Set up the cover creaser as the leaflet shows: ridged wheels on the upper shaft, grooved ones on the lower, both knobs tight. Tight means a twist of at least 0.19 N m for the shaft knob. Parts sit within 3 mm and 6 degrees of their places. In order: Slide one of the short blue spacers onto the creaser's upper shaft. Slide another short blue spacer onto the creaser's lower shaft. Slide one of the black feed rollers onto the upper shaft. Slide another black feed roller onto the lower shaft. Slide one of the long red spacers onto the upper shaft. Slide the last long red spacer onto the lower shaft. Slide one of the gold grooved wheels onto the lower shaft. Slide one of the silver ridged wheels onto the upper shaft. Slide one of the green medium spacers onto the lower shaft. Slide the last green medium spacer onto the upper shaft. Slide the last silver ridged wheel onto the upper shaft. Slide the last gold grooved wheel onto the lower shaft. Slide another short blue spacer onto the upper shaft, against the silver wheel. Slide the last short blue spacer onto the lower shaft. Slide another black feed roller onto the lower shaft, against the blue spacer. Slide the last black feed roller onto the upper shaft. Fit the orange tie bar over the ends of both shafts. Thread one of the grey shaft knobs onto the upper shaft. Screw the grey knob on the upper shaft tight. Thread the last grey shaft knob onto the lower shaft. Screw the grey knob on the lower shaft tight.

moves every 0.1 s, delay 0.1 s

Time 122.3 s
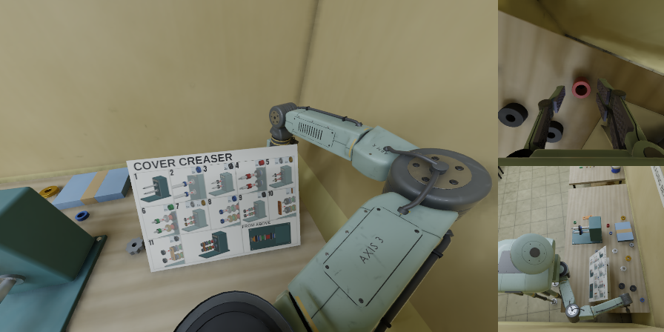C540 R528614376500600500552500415054e568547296 E488540

R500507500e505514501
hold
hold
hold
hold
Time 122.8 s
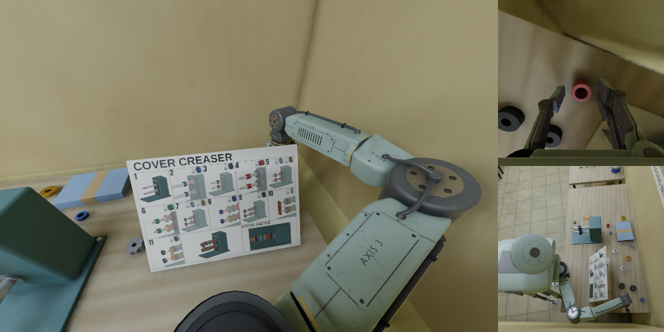C540 R528616376500600500552500415054e569550296 E488540

R500500500500500500467
hold
hold
hold
hold
hold
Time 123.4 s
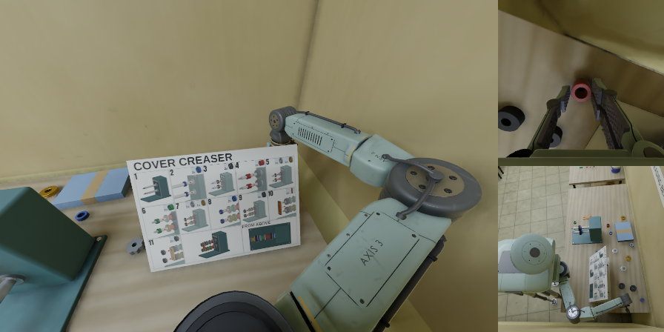C540 R528616376500600500552500415032e569550296 E488540

hold
hold
hold
hold
R495485502
